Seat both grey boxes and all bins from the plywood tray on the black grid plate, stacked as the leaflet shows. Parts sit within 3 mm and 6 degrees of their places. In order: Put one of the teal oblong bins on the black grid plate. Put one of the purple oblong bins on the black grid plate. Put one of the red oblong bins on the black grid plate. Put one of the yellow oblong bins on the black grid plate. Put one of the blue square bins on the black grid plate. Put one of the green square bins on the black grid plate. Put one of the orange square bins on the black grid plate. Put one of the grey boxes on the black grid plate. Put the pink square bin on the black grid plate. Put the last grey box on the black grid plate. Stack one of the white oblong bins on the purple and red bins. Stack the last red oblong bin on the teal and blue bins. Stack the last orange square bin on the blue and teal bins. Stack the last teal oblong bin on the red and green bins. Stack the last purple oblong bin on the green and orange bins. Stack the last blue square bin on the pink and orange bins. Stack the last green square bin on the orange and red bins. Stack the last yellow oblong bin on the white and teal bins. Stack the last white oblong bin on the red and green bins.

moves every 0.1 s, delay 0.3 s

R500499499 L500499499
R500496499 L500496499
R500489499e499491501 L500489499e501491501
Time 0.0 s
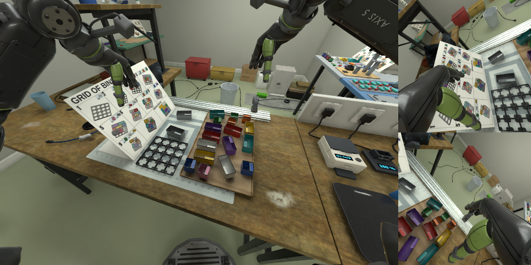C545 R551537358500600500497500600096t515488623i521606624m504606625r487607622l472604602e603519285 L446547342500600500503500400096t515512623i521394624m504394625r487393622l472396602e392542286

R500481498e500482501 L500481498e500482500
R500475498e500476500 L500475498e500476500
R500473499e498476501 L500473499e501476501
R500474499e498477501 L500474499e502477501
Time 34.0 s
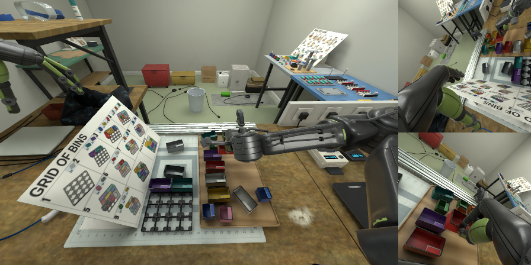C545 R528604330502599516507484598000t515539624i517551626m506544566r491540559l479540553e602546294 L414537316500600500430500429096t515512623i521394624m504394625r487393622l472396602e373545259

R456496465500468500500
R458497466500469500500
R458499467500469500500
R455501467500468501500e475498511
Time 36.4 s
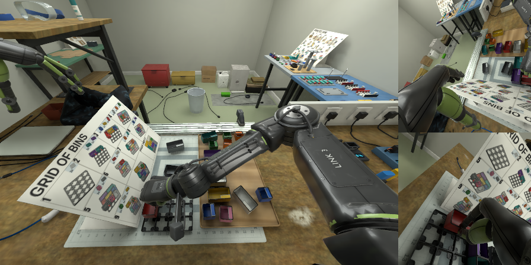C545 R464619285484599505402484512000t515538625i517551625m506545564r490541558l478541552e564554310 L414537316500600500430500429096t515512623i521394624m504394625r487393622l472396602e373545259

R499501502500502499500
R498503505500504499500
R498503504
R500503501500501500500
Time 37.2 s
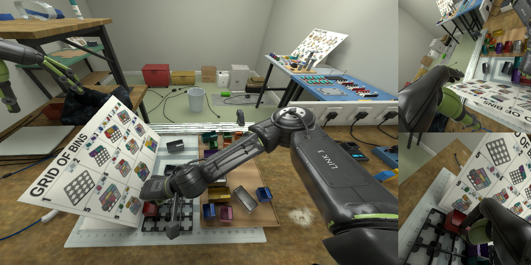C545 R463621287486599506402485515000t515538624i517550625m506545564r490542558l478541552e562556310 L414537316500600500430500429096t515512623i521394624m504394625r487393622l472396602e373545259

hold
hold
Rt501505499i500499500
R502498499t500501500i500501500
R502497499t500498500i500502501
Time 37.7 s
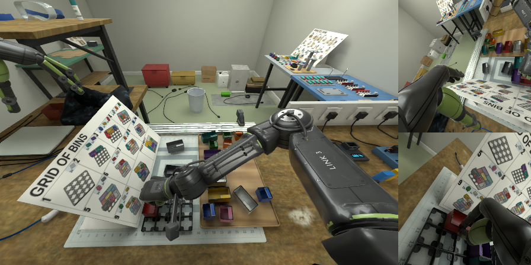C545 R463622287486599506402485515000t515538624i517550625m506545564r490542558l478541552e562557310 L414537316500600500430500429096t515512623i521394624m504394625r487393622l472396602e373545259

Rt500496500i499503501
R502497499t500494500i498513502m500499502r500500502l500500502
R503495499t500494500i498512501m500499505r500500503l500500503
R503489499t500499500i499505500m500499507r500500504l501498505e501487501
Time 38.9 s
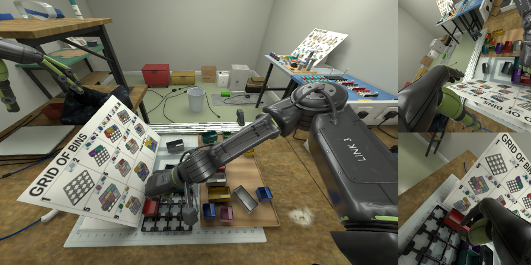C545 R471613287487599503401488495000t515535625i516559626m507543573r490542564l479539559e567539309 L414536316500600500430500429096t515512623i521394624m504394625r487393622l472396602e373545259

R516498502501487498500r500499501e448448465
R516498502500487498500e469475478
R519500500499485498500e486490490
R523499500500482499500e502499500
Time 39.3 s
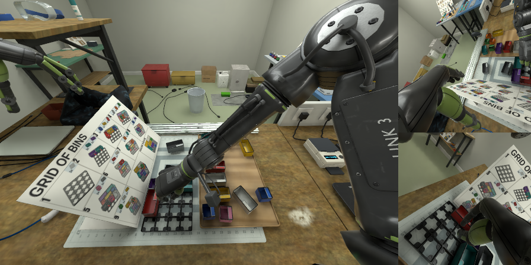C545 R478612288488599500405489472001t515535625i516559626m507543574r490541565l479539559e553509298 L414537316500600500430500429096t515512623i521394624m504394625r487393622l472396602e373545259

R526499500500478498500e512504505
R529499501501475497500e514507507
R531499501501471497500e512507506
R533499500502469497500e512508506
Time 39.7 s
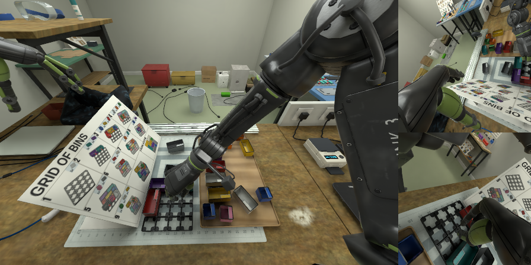C545 R487612288491600498414491449001t515535625i516559626m507543574r490540566l479539559e547502293 L414537316500600500430500429096t515512623i521394624m504394625r487393622l472396602e374545259

R534501500502468497500e513510508
R535502501502468498500e515512509
R536503502502468498500e517514509
R534503501502471499500e518514507
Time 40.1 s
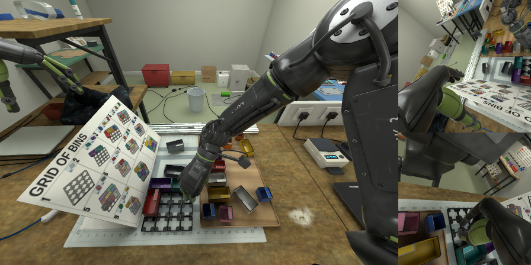C545 R500611289496600497443495418001t515535625i516559626m507543574r490540566l479539559e554505295 L414536316500600500430500429096t515512623i521394624m504394625r487393622l472396602e373545259

R527502501502477499500e515511506
R517501500502485499500e509508504
R507500499501493500500e503504502
hold
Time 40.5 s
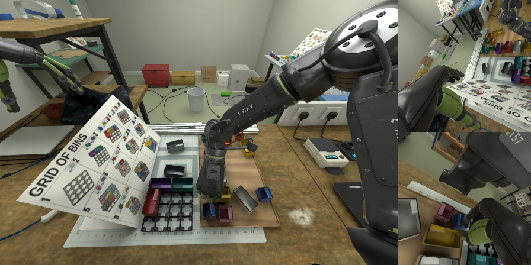C545 R515613290500600499484499401001t515535625i516559626m507543574r490540566l479539559e562510298 L414536316500600500430500429096t515512623i521394624m504394625r487393622l472396602e373545259

hold
hold
R499509497e500511506
R498518497e501521511
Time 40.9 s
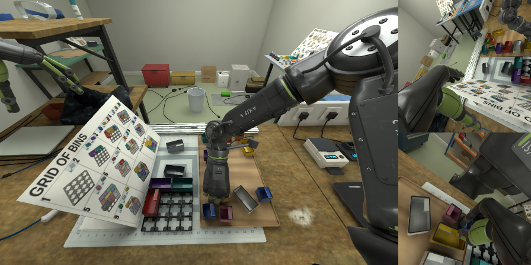C545 R518613290500600500494500400001t515535625i516559626m507543574r490540566l479539559e565512299 L414536316500600500430500429096t515512623i521394624m504394625r487393622l472396602e373545259

R499520498e503524512
R500515499500499500500e505521509
R501508499
R501502498
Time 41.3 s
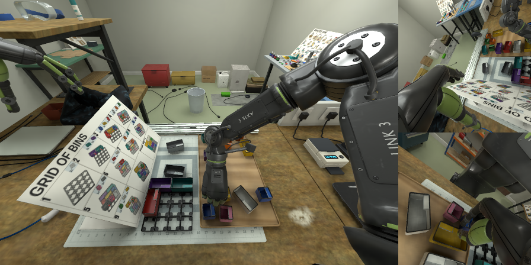C545 R517618289500600500494500400001t515535625i516559626m507543574r490540566l479539559e565516301 L414536316500600500430500429096t515512623i521394624m504394625r487393622l472396602e373545259

hold
hold
Rt501506500i501494500
hold
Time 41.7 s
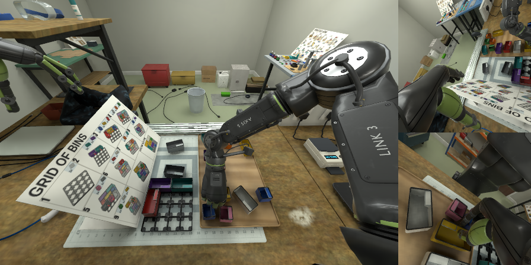C545 R517622289500600500494500400001t515535625i516559626m507543574r490540566l479539559e566521303 L414536316500600500430500429096t515512623i521394624m504394625r487393622l472396602e373545259

Rt500506499i501493499
Rt500504499i501494499
Rt500508497i501491497m500500498r500500498l500500498
Rt501508497m500500497r500500497
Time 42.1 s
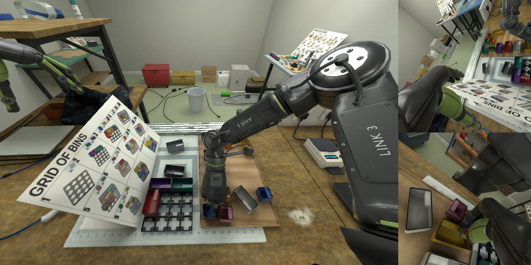C545 R517622289500600500494500400000t515540625i516555626m507543574r490540566l479539559e566521303 L414536316500600500430500429096t515512623i521394624m504394625r487393622l472396602e373545259

Rt501510497i501492497m500500497l501500497
R501494500t501510497i501494498m500500497r500500497
R501489500m500500497r500500497l501501498e509499499
R501485499m500500497l500500498e514502499
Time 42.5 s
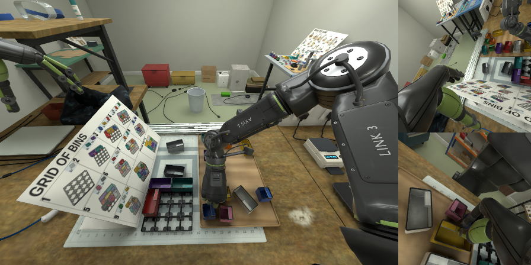C545 R517622289500600500494500400000t515538625i517550625m507544572r490540563l479539558e566521304 L414536316500600500430500429096t515512623i521394624m504394625r487393622l472396602e373545259

R500483499m500500497r500500497l500500498e513503499
R491482499500501500500e504502500
R478481499m500500497r500501498l500501498e491502502
R464482498499501499500e480509507
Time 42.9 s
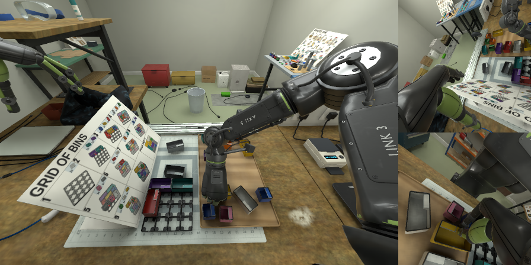C545 R517617289500600500494500400000t515538625i517550625m507544568r490540561l479540555e570521303 L414537316500600500430500429096t515512623i521394624m504394625r487393622l472396602e373545259

R454483498498502499500e474517510
R450485499498503499500t502511497i501495499m500501499r500501499l500501499e466516509
R450489499499503499500
R451494498499502499500
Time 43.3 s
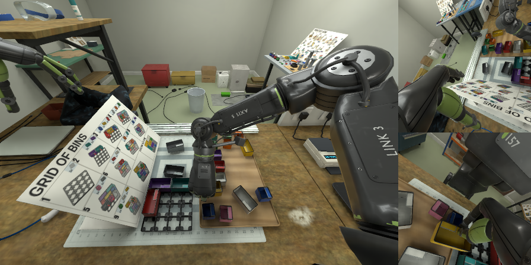C545 R505610289501600499493499400000t515538625i517550625m507544565r490541558l479540553e567523304 L414536316500600500430500429096t515512623i521394624m504394625r487393622l472396602e373545259

R454499496499502499500e460521503
R462505496i501491497r499501500e471531504
R473512498500501501500e480534504
R487519499500501501500e490535504
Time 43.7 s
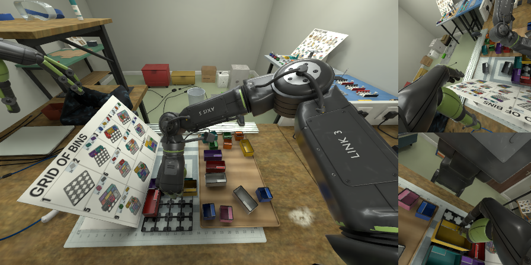C545 R483606289503600496489497401000t515541625i517553626m507545565r490542558l478541552e551528306 L414537316500600500430500429096t515512623i521394624m504394625r487393622l472396602e373545259

R497524499e498537504
R501523499e501535503
R501517499e500526500
R501509499e499513500
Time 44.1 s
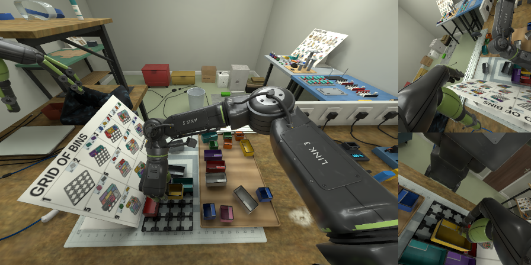C545 R474612289503600496488496401000t515541625i516553626m507545565r490542558l478541552e542542308 L414536316500600500430500429096t515512623i521394624m504394625r487393622l472396602e374545259

hold
hold
hold
hold
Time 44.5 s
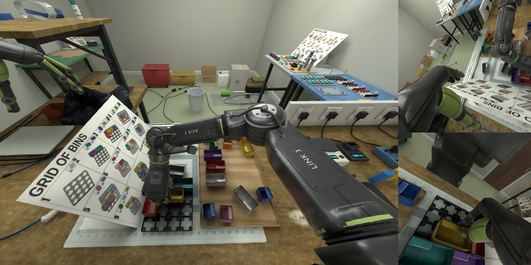C545 R473619289503600496488496401000t515541625i516553626m507545565r490542558l478541552e543553309 L414536316500600500430500429096t515512623i521394624m504394625r487393622l472396602e373545259

hold
hold
R502499499
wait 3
R497502500
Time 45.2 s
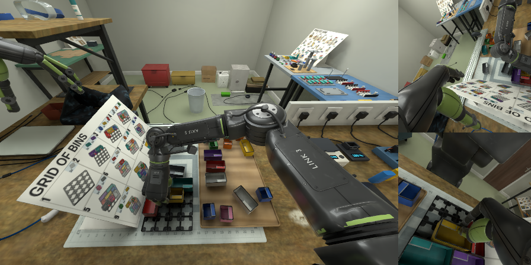C545 R473619289503600496488496401000t515541625i516553626m507545565r490542558l478541552e543552309 L414536316500600500430500429096t515512623i521394624m504394625r487393622l472396602e374545259

R493505500e490512498
R495505499e494514498
R498503498e496511499
R500502499e499510499
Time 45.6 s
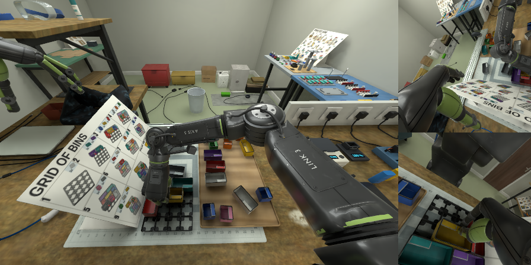C545 R472620289503600496488496401000t515541625i516553626m507545565r490542558l478541552e542553309 L414536316500600500430500429096t515512623i521394624m504394625r487393622l472396602e373545259

R501504499e498511499
Re498506499
hold
hold
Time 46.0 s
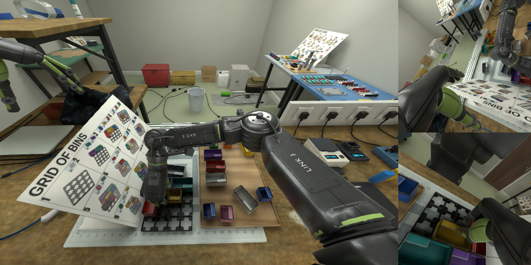C545 R471621289503600496488496401000t515541625i516553626m507545565r490542558l478541552e541558309 L414536316500600500430500429096t515512623i521394624m504394625r487393622l472396602e374545259

hold
R501499498t501507498i501493498
R502499498t500502499i500498499e499505500
Rt500499500i500501500e501510499
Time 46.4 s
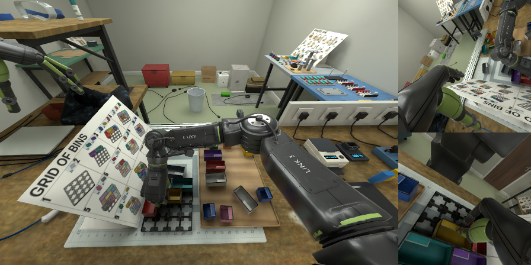C545 R471622289503600496488496401000t515541625i516553626m507545565r490542558l478541552e541560308 L414537316500600500430500429096t515512623i521394624m504394625r487393622l472396602e373545259

Rt500497500i499504500
R502498500t501496500i499509501e498506499
R502497500t500494499i498512500m500499504r500498503l500499502e499508499
R501492499500500500500i498513500m500499507r500498504l501497503e500506499
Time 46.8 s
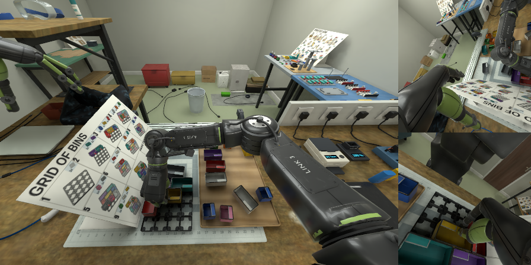C545 R471622289503600496488496401000t515538625i517552626m507545565r490542558l478541552e542562308 L414536316500600500430500429096t515512623i521394624m504394625r487393622l472396602e374545259

R501488499t500498499i500504498m500499507r500499503l501497504e498500500
R502484500i500500499m500499504r500500502l501498503e499495501
R504482500t500501500m500500502r500500502e503495501
R513483498499499500500i500498500m500500502l500500502e511495502
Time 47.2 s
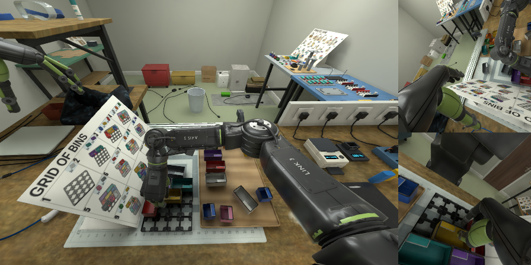C545 R471620289503600496488496401005t515533624i515563626m507544570r490540561l479539555e542564308 L414537316500600500430500429096t515512623i521394624m504394625r487393622l472396602e373545259

R525486497498498501500r500500502e523496503
R541490496496498502500r500500502e538498504
R552495494495497502500r500500502l501501501e549504501
R556499494495497502500r500500502e550507497
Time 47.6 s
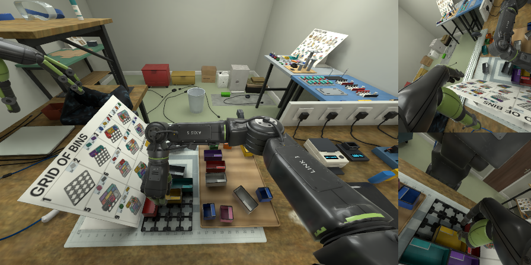C545 R475614289503600495489495401004t515533624i515561625m507543573r490540563l479538557e545562309 L414537316500600500430500429096t515512623i521394624m504394625r487393622l472396602e374545259

R553501494494497501500l500501501
R544504496495497501500l500500501
R533505498497498501500
R518503499498499500500
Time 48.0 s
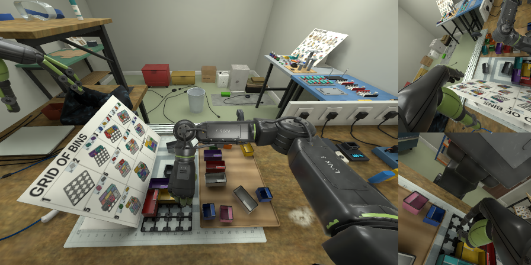C545 R496612286500599489493489401003t515533624i516560625m507543574r490540565l479539559e565563309 L414536316500600500430500429096t515512623i521394624m504394625r487393622l472396602e373545259

hold
hold
hold
R501509499
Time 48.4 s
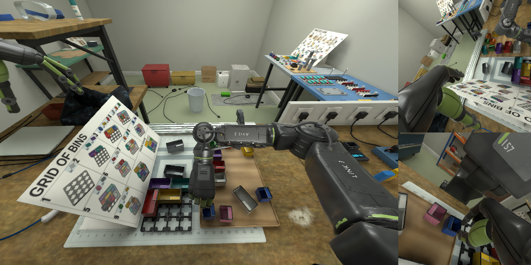C545 R507614286499599484495484401003t515533624i516560625m507543574r490540566l479539559e578565306 L414537316500600500430500429096t515512623i521394624m504394625r487393622l472396602e373545259

R502518499500499500500
R502520499
R501516500
R501509499
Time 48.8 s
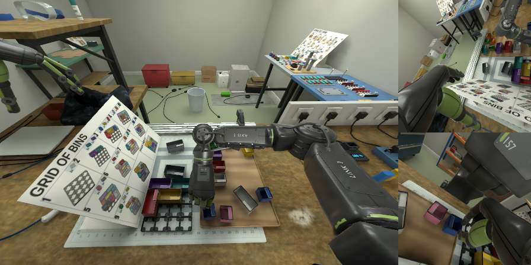C545 R507616286499599484495484401003t515533624i516560625m507543574r490540566l479539559e578566306 L414537316500600500430500429096t515512623i521394624m504394625r487393622l472396602e373545259

hold
R501499499
hold
Rt500504500i500495500
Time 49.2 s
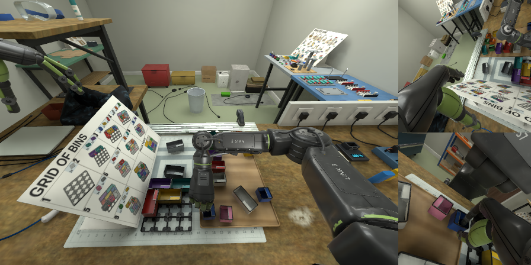C545 R507622286500599484496484401003t515533624i516560625m507543574r490540566l479539559e577569305 L414537316500600500430500429096t515512623i521394624m504394625r487393622l472396602e373545259

hold
Rt500504500i501495500
Rt500504500i501495500
Rt500504500i501495500
Rt500504500
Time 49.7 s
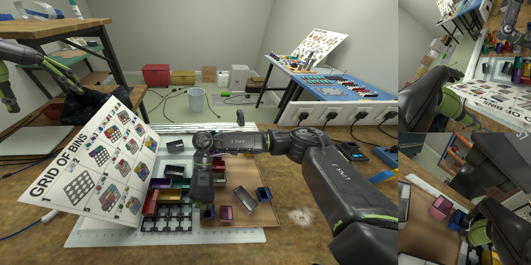C545 R507622286500599484496484401000t515536624i516556626m507543574r490540566l479539559e577569305 L414537316500600500430500429096t515512623i521394624m504394625r487393622l472396602e373545259

R501498499500501500500t500501500
R501493500500505500500t501505498i501493497m500500499r500500499l500500499
R500488501500509500500t501507497i501492497m500500497r500500497l501500497
R498485501500514500500t501509497i501492497
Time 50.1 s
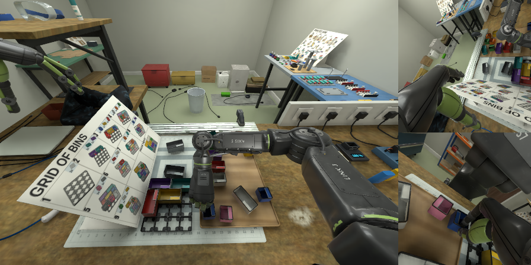C545 R507622286500599484496484401000t515539625i517553626m507543574r490540566l479539559e577569305 L414537316500600500430500429096t515512623i521394624m504394625r487393622l472396602e373545259

R497486502500520500500m500500497r500500497
R496489503500525499500m500500497r500500497l501500497
R495493504500529499500m500500497
R494497505500531500500
